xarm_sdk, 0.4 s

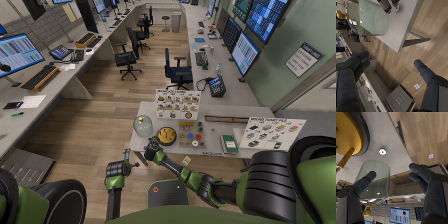R 434 103 137, 32 34 -88, -80 60 -6, 72, tips 0 -44 145, 12 45 147, -12 45 147. L 325 242 176, 70 7 -71, -71 -6 -70, 98, tips 0 58 145, 12 -57 146, -12 -57 147. Base. Camera 103 -7 989, 59 -5 -81, -9 -100 0
right.set_servo_cartesian([433.8, 103.4, 136.6, -176.1, 27.8, -125.0])
right.set_gripper_position(483)
right.move_thumb(0.0, -44.1, 145.2)
right.move_index(11.5, 44.7, 146.6)
right.move_middle(-11.5, 44.6, 146.6)
left.set_servo_cartesian([325.5, 241.9, 176.5, -135.6, 0.2, -84.7])
left.set_gripper_position(660)
left.move_thumb(0.0, 58.1, 145.4)
left.move_index(11.5, -57.0, 146.5)
left.move_middle(-11.5, -56.6, 146.7)
base.move(0.0, 0.0, 0.0)

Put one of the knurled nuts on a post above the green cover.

right.set_servo_cartesian([483.6, 105.2, 68.2, -181.7, 3.0, -123.9])
right.set_gripper_position(322)
right.move_thumb(0.0, -31.4, 145.2)
right.move_index(11.5, 32.6, 146.6)
right.move_middle(-11.5, 32.5, 146.6)
left.set_servo_cartesian([325.9, 243.0, 176.0, -135.6, 0.2, -84.8])
left.set_gripper_position(665)
left.move_thumb(0.0, 58.6, 145.3)
left.move_index(11.5, -57.6, 146.4)
left.move_middle(-11.5, -56.6, 146.6)
base.move(0.1, -0.1, 0.0)
